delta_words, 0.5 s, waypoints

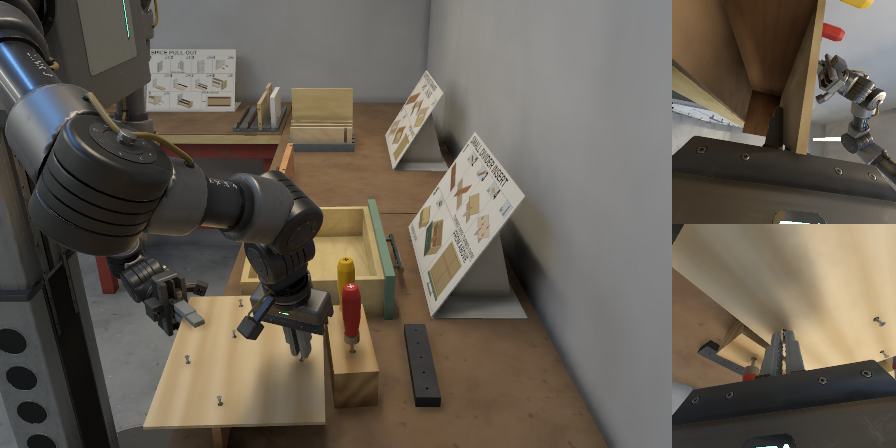R -56 551 722, 10 97 24, -93 0 37, 6. L -246 581 826, 67 0 -74, 0 -100 0, 5. Base. Camera 1469, 0 42 91, 100 0 0

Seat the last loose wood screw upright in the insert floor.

R left 1 down 8 tipaway 0 close 2 L right 0 close 5
